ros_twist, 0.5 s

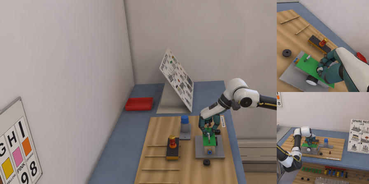R 518 -386 83, 7 -1 -100, 99 -15 7, 2, tips 15 39 123, 24 58 125, 6 53 124, -10 43 56, -22 41 51. Base. Camera 737 746 776, 4 -92 -39, -99 0 -12

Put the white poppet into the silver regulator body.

twist: {linear: {x: 0.000, y: 0.000, z: 0.000}, angular: {x: 0.00, y: 0.00, z: 0.00}}
gripper: {position: 0.030}
thumb: {thumb_x: -0.002, thumb_y: -0.043, thumb_z: 0.006}
index: {index_x: 0.003, index_y: 0.038, index_z: 0.003}
middle: {middle_x: 0.000, middle_y: 0.038, middle_z: 0.002}
ring: {ring_x: 0.000, ring_y: -0.006, ring_z: 0.006}
little: {little_x: -0.001, little_y: -0.002, little_z: 0.008}
cmd_vel: {linear: {x: 0.000, y: 0.000}, angular: {z: 0.000}}
